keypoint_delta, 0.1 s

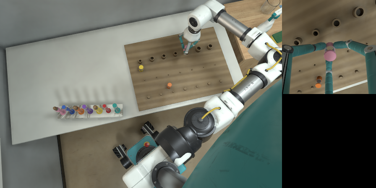R 253 1080 554, 0 100 0, 74 -1 -67, 18, tips 0 -13 199, 15 9 199, -14 8 199. Base. Camera 1212, 0 97 26, 100 0 0

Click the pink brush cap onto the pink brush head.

R441492477509501488487501510t500507498i492495497m511492496 B500500500
